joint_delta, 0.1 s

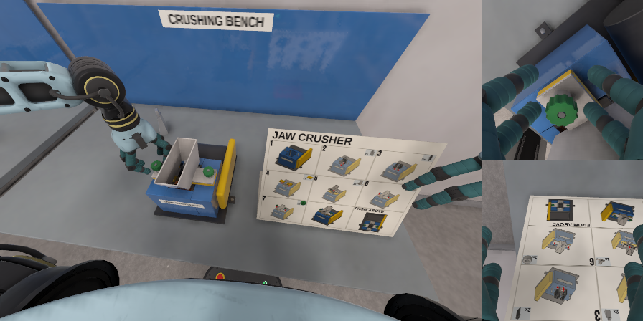R joints 90 99 -56 131 114 -115 -53, 284 -368 271, 0 0 -100, 0 100 0, 112, tips 19 -66 131, 19 66 131, -19 66 131, -19 -66 131. L joints -20 120 25 126 -65 75 3, 378 278 182, 0 0 -100, 75 -66 0, 39, tips 19 28 131, 19 -27 131, -19 -27 131, -19 28 131. Torso joints 630. Camera 126 6 542, 60 5 -79, 9 -100 0

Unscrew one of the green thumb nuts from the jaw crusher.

Rt500500500i500500500m500500500r500500500 L500498501500499501489501t500500500i500499500m500499500r500500500
